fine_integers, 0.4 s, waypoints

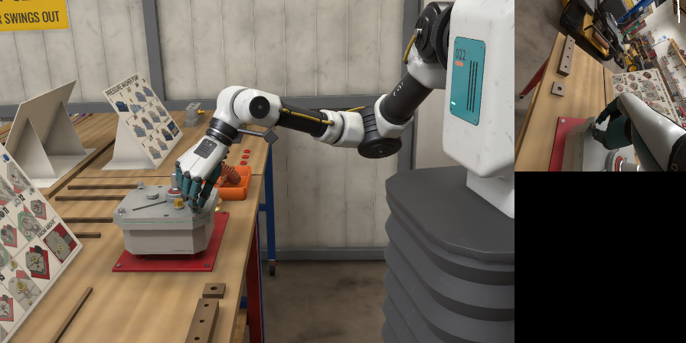R 454 -351 1020, 21 -18 -96, 64 77 0, 0, tips 14 37 124, 16 59 126, 7 44 69, -10 40 61, -21 40 55. Base. Camera 421 695 1442, -8 -94 -32, -99 10 -4
45413,-35066,101991,9743,27027,-1459,0,1402,3675,12417,1639,5918,12557,660,4364,6883,-956,4037,6057,-2055,3975,5480,0,0,0

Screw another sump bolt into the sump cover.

45518,-34969,102009,22175,21178,-971,15,1664,5234,11862,1877,4216,11935,665,4375,6399,-1048,4125,5690,-2091,4054,5160,1,8,-4
